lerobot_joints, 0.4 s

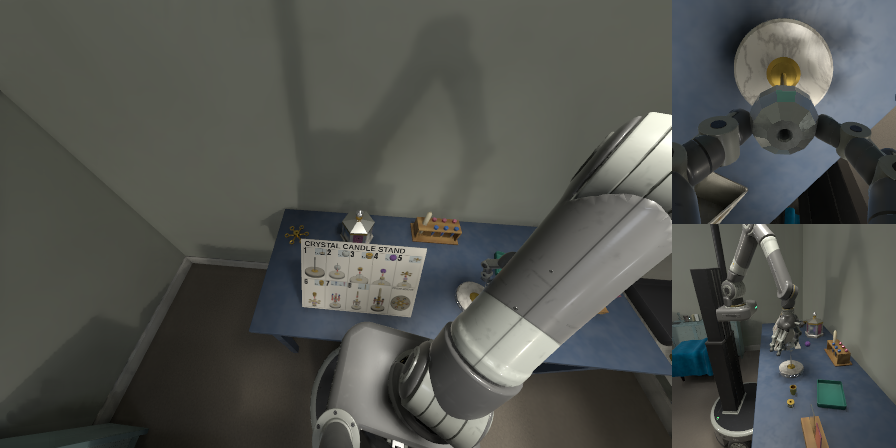R joints 20 28 -19 121 6 39 77, 425 -273 168, 0 0 -100, -74 -67 0, 45, tips 0 -36 175, 30 94 177, 0 32 178, -30 95 176. Torso joints 864. Base. Camera 12 176 905, 57 15 -80, 26 -97 0
{"j1.pos": 20.5, "j2.pos": 28.5, "j3.pos": -18.8, "j4.pos": 120.6, "j5.pos": 6.3, "j6.pos": 38.5, "j7.pos": 77.2, "grip.pos": 29, "thumb_x.pos": 0.0, "thumb_y.pos": -35.7, "thumb_z.pos": 175.3, "index_x.pos": 30.3, "index_y.pos": 94.2, "index_z.pos": 176.5, "middle_x.pos": 0.0, "middle_y.pos": 32.4, "middle_z.pos": 177.5, "ring_x.pos": -30.3, "ring_y.pos": 95.0, "ring_z.pos": 176.4, "t1.pos": 864.4, "forward.pos": 0.0, "left.pos": 0.0, "turn_left.pos": 0.0}

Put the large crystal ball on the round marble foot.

{"j1.pos": 24.3, "j2.pos": 35.6, "j3.pos": -14.1, "j4.pos": 120.4, "j5.pos": 11.2, "j6.pos": 30.0, "j7.pos": 77.5, "grip.pos": 20, "thumb_x.pos": 0.0, "thumb_y.pos": -8.1, "thumb_z.pos": 166.5, "index_x.pos": 30.3, "index_y.pos": 94.1, "index_z.pos": 176.6, "middle_x.pos": 0.0, "middle_y.pos": -8.8, "middle_z.pos": 160.7, "ring_x.pos": -30.3, "ring_y.pos": 94.9, "ring_z.pos": 176.5, "t1.pos": 865.0, "forward.pos": 0.0, "left.pos": 0.0, "turn_left.pos": 0.0}
